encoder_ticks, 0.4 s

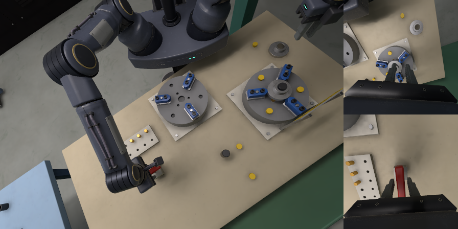R joints -2 65 -3 54 -19 62 74, 641 -193 110, 0 1 -100, 90 43 0, 35. L joints 26 -4 -2 114 -20 62 -20, 303 398 292, 0 -1 -100, 0 100 -1, 24. Torso joints 590. Base. Camera 638 22 763, -31 -14 -94, 13 97 -19
2029,2787,2012,2662,1835,2758,2890,35,2343,2003,2031,3340,1822,2757,1825,24,590,0,0,2048

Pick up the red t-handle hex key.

2028,2785,2012,2662,1836,2762,2890,0,2343,2003,2030,3340,1822,2757,1824,24,590,0,0,2048
